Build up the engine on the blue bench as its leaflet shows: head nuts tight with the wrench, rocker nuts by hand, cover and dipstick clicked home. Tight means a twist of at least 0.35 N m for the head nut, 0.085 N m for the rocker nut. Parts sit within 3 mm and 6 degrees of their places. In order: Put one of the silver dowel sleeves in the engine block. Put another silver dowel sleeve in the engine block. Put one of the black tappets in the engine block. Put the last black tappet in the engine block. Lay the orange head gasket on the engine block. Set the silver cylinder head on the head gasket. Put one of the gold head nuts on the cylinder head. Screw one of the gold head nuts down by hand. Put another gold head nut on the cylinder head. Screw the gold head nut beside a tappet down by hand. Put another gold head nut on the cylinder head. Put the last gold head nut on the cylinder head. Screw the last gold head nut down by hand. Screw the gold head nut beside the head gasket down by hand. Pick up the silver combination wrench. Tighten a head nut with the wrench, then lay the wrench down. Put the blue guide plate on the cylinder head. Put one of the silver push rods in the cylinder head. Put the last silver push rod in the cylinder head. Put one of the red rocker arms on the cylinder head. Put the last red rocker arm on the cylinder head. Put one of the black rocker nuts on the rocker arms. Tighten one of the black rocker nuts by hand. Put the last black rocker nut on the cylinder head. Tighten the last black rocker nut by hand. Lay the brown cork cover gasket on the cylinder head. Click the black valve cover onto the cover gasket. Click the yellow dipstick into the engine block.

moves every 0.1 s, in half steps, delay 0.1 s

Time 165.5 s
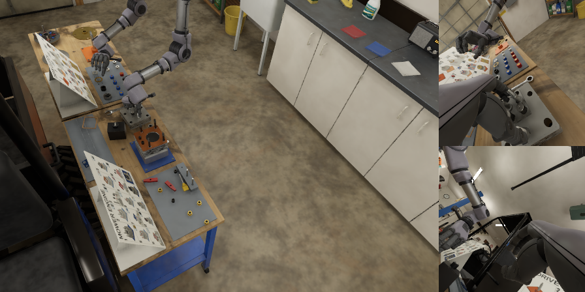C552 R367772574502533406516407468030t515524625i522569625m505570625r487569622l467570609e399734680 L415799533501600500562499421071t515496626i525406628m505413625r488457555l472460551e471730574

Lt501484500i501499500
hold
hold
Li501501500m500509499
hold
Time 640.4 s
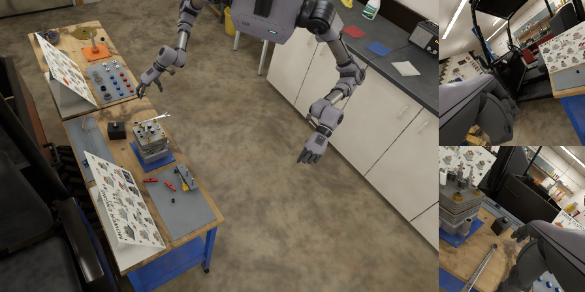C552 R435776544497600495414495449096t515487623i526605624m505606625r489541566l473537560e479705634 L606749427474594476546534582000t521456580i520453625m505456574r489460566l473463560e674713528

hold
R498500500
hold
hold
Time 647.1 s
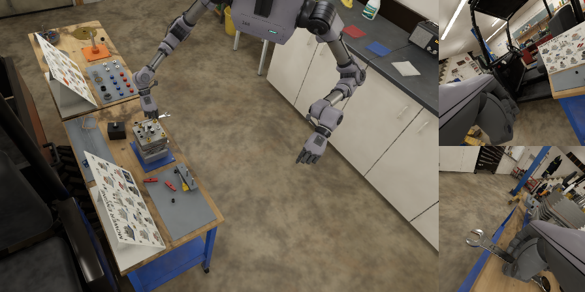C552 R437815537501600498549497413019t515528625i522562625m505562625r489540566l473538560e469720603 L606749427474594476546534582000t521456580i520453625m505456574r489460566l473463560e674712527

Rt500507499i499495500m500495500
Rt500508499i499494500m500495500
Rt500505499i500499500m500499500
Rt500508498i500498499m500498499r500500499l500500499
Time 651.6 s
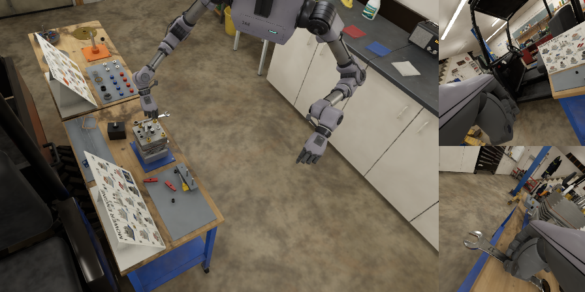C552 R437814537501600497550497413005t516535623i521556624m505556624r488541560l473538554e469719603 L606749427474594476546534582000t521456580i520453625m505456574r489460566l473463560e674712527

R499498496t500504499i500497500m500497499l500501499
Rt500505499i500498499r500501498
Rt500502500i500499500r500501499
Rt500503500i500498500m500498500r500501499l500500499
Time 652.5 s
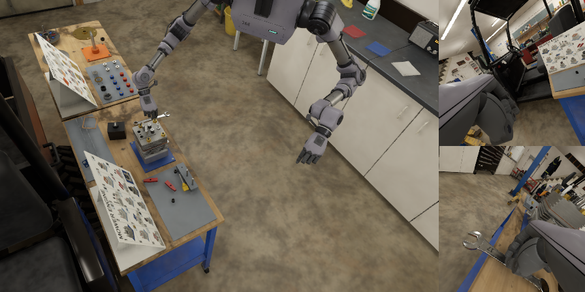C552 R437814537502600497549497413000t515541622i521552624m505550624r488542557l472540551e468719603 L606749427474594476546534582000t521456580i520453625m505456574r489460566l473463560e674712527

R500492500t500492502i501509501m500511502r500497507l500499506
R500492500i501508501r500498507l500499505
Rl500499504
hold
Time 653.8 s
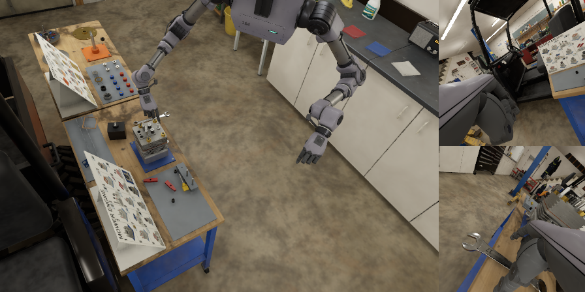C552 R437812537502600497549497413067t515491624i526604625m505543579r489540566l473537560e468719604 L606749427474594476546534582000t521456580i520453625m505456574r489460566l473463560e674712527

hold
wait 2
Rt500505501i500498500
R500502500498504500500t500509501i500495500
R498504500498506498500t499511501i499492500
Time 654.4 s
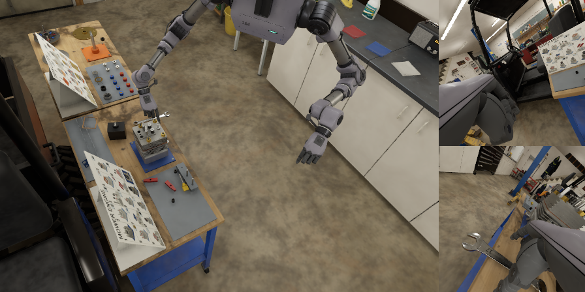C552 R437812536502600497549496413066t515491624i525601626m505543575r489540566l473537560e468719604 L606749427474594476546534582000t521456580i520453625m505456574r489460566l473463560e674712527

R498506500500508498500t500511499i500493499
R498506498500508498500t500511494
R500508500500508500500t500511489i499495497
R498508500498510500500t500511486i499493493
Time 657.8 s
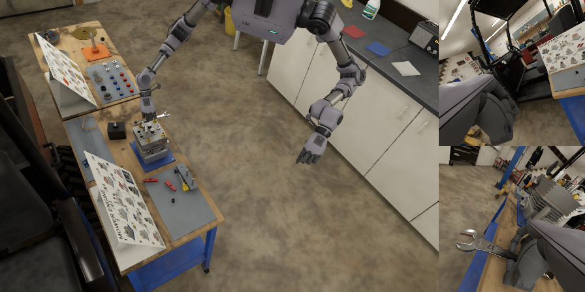C552 R435819537503600494531494405006t516530608i522559610m505543574r489540566l473538560e470721602 L606749427474594476546534582000t521456580i520453625m505456574r489460566l473463560e674712527

Rt500501500i500497499m500500499r500500499l500500499
Rt500502500i499494498m500500497r500500497l500500497
hold
Rt500503499m500500497r500500497
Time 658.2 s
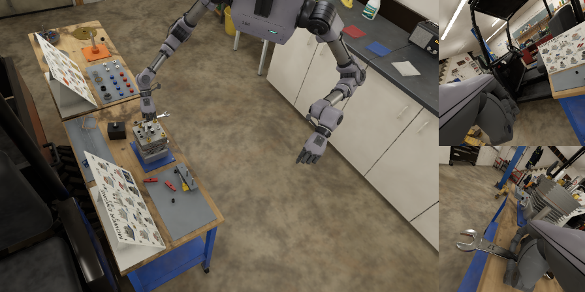C552 R435819537503600494531493405005t516530607i522559609m505543573r489540565l473538558e470721602 L606749427474594476546534582000t521456580i520453625m505456574r489460566l473463560e674712527

Rm500500497r500500497l500500498
Rt501504499i500496498m500500497l500500498
R502500500m500500497r500500497l500500498
R502496500i500496499m500500497r500501498l500501498
R502492500m500501498
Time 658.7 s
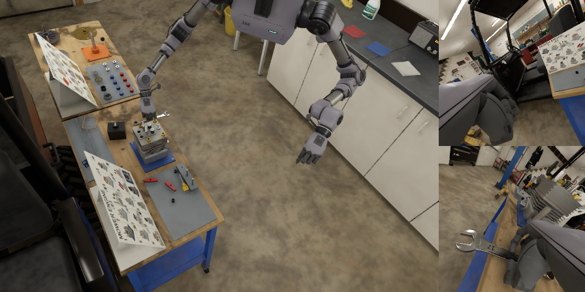C552 R435819536503600494531493405005t516530607i522558609m505543568r489540561l473538555e470721602 L606749427474594476546534582000t521456580i520453625m505456574r489460566l473463560e674712527

R500490500r500501499
R498490498t500505499i499495498
R497490497t500507498i499494497m500500499r500501499l500501499
R497492495
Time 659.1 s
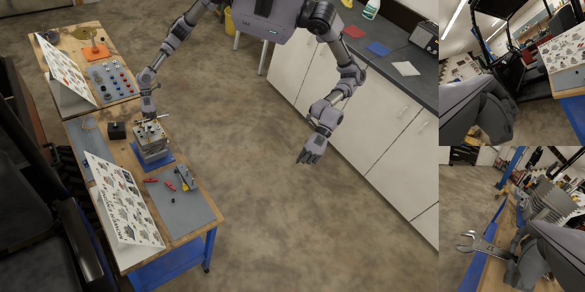C552 R435817536503600494531493405005t515530608i522557610m505544566r488541559l473539554e470720604 L606749427474594476546534582000t521456580i520453625m505456574r489460566l473463560e674712527

Rt501508497i499494497m500501497r500501498l500501498
hold
hold
R500498498503506497500
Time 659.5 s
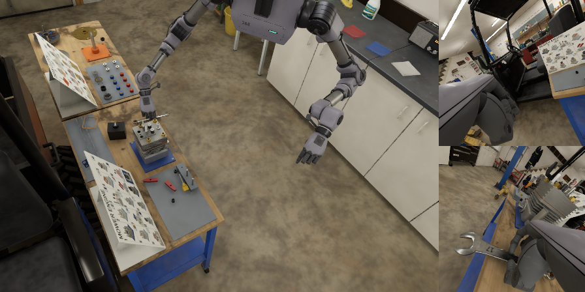C552 R435817536503600494531493405005t515531609i522557610m505545564r488542557l472540552e470720604 L606749427474594476546534582000t521456580i520453625m505456574r489460566l473463560e674712527

R501498494509510494500
R504498489515516493500
R505498485515520493500
R504498481511526494500
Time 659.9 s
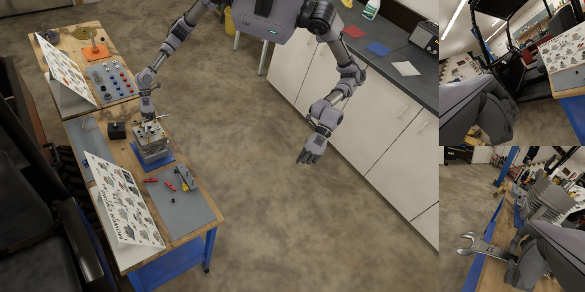C552 R436816535507600500523499403005t515531609i522557610m505545563r488542557l472540551e471721603 L606749427474594476546534582000t521456580i520453625m505456574r489460566l473463560e674712527

R504496479505530495500
R506496478503532497500
R504496479502532498500
R503496477500532498500
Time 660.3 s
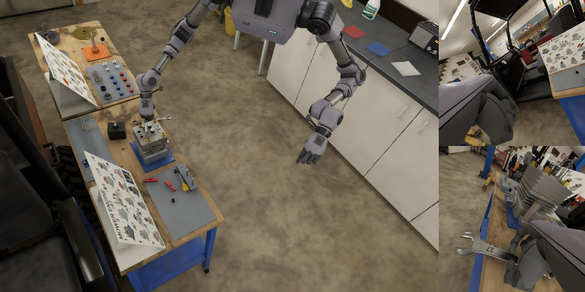C552 R437816531511599503504503400005t515531609i522557610m505545563r488542557l472540551e474723603 L606749427474594476546534582000t521456580i520453625m505456574r489460566l473463560e674712527

R499496478500532500500
R499498478500532500500
R499498478500532500500
R497498478500532502500
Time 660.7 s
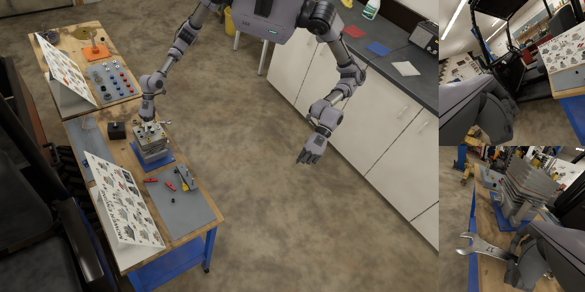C552 R437815526512599501481503402005t515531609i522557610m505545563r488542557l472540551e479725603 L606749427474594476546534582000t521456580i520453625m505456574r489460566l473463560e674712527

R493498479500532502500
R493500477498532502500
R491500477500532500500
R491500477500532500500
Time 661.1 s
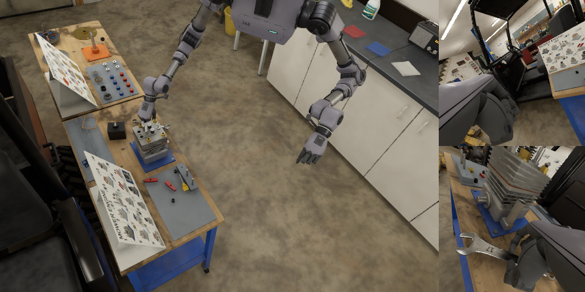C552 R436815522512599498460503409005t515531609i522557610m505545563r488542557l472540551e485728600 L606749427474594476546534582000t521456580i520453625m505456574r489460566l473463560e674712527

R490498480500530500500
R490500482500528502500
R488500484500526502500
R491500486500520502500
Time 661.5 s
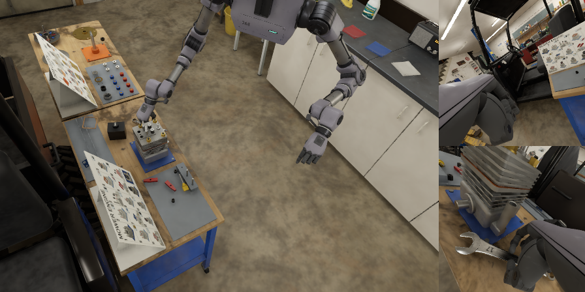C552 R434815518511599495441503419005t515531609i522557610m505545563r488542557l472540551e489731596 L606749427474594476546534582000t521456580i520453625m505456574r489460566l473463560e674712527

R494500491500514500500
hold
hold
Rt502508496i500495498m500500499r500501499l500501499
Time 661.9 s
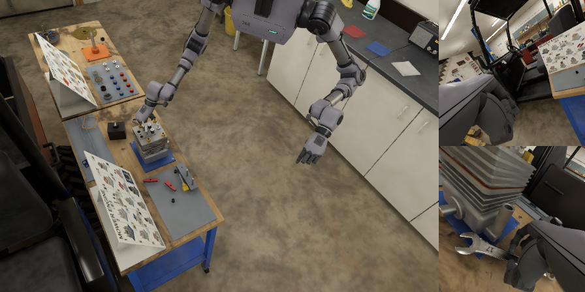C552 R432815515511599494433503426005t515531609i522557610m505545563r488542557l472540551e491732593 L606749427474594476546534582000t521456580i520453625m505456574r489460566l473463560e674712527

hold
hold
R500502500
R500504500
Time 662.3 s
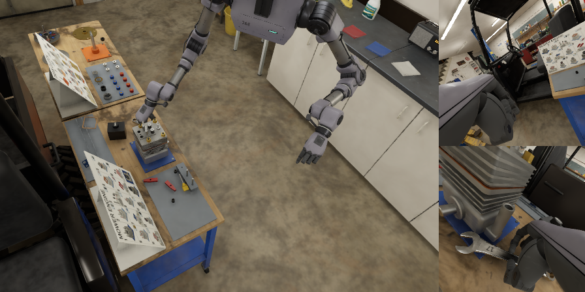C552 R433815515510599494433503426005t515531609i522557610m505545562r488543556l472541551e491732593 L606749427474594476546534582000t521456580i520453625m505456574r489460566l473463560e674712527

R500504500
R500504502
R500504502
R500504500
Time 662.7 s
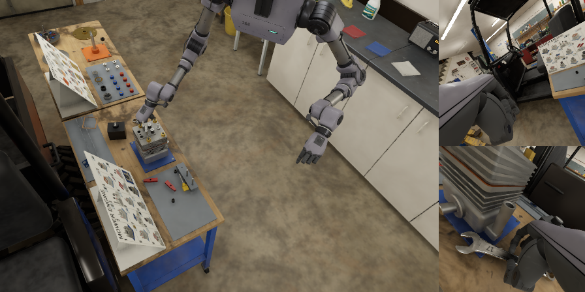C552 R433816516510599494433503426005t515531609i522557610m505545562r488543556l472541551e491732592 L606749427474594476546534582000t521456580i520453625m505456574r489460566l473463560e674712527

hold
R500502500t501506498i499495498
Rt500502499i500498499
Rt500499500i500501500
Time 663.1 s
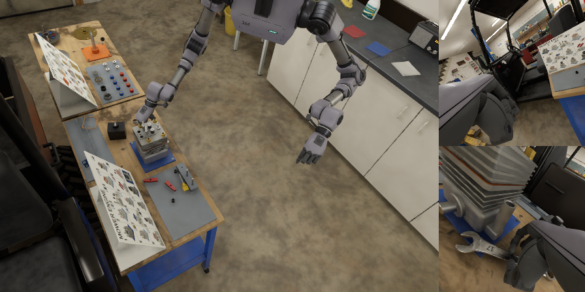C552 R433816516510599494433503426005t515531608i522557611m505545562r488543556l472541551e491732592 L606749427474594476546534582000t521456580i520453625m505456574r489460566l473463560e674712527

hold
Rt500499500i500501500
Rt500498500i500502500
Rt500496500i500504500
Rt500493500i501509499m500499503r500499503l500499502
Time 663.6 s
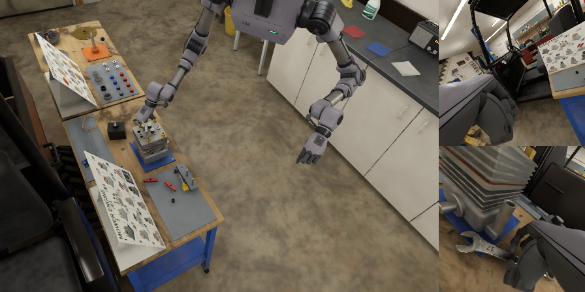C552 R433817516510599494433503426007t515530608i522559610m505545562r488543556l472541551e491732592 L606749427474594476546534582000t521456580i520453625m505456574r489460566l473463560e674712527

Rt500495500m500498507r500498506l500499504
Rt500498500m500499508r500497507l500499505
Rt500501500i500501500m500499507r500498506l500499505
Rm500500505r500499504l500499504
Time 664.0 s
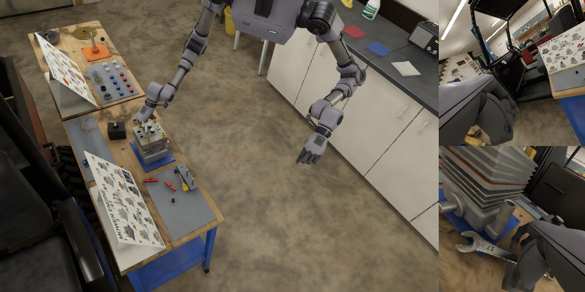C552 R433817516510599494433503426016t515524608i523567610m505543569r489541561l472540554e491732592 L606749427474594476546534582000t521456580i520453625m505456574r489460566l473463560e674712527

Rr500500503l500499503
Rl500499502
Rm500500501
Rl500499501
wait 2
R500496500
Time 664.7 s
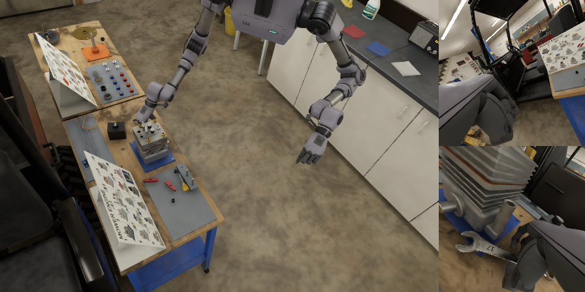C552 R433817516510599494433503426014t515525608i523567610m505543574r489540566l473537559e491732592 L606749427474594476546534582000t521456580i520453625m505456574r489460566l473463560e674712527

R500490500
R500484500500496502500
R502482500499492504500
R504484499497486507500
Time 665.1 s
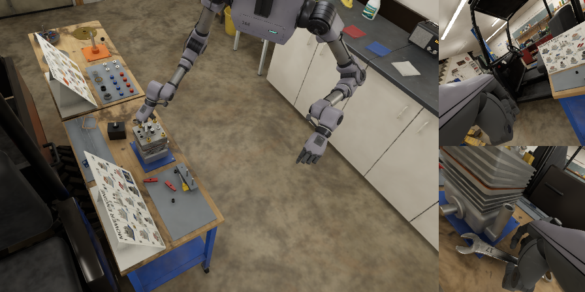C552 R433814516509599494434502425014t515525608i523567610m505543574r489540566l473537560e491732593 L606749427474594476546534582000t521456580i520453625m505456574r489460566l473463560e674712527

R506488499498482509500
R506488499498482509500
R506488499498482509500
R504488499498482509500
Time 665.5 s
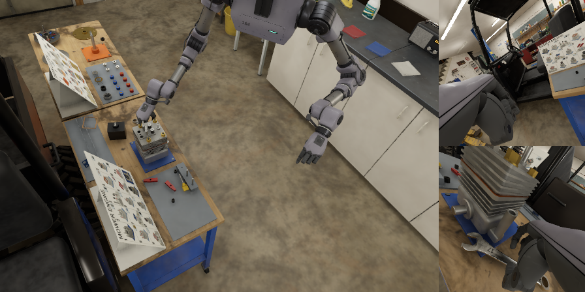C552 R434812515504600494443497418014t515525608i523567610m505543574r489540566l473537560e491731596 L606749427474594476546534582000t521456580i520453625m505456574r489460566l473463560e674712527

R504490499499484506500
R502494500499488504500
R502496500499492504500
hold
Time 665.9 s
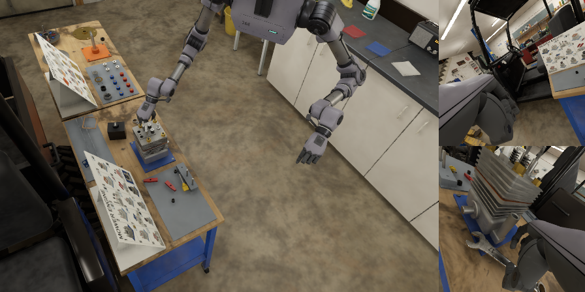C552 R434810515500600493452494412014t515525608i523567610m505543574r489540566l473537560e490731598 L606749427474594476546534582000t521456580i520453625m505456574r489460566l473463560e674712527

hold
R500500500
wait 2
Rt500498504i500504506m500500505
Rt500488513i501516514m500502521
Rt500477516i502529515m500523542
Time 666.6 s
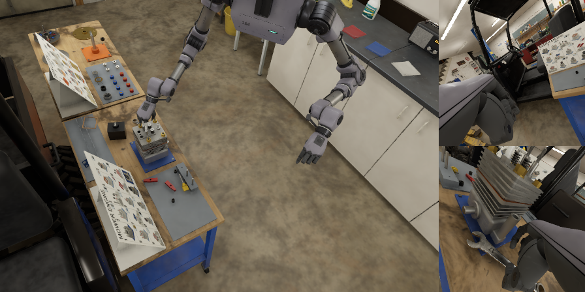C552 R434810515500600493453493412017t515524610i523570614m505543577r489540566l473537560e490730599 L606749427474594476546534582000t521456580i520453625m505456574r489460566l473463560e674712527

Rt500469510i503529508m500555544
Rt500474502i502521500m500554528
Rt500485499m500540508
Rm500518500
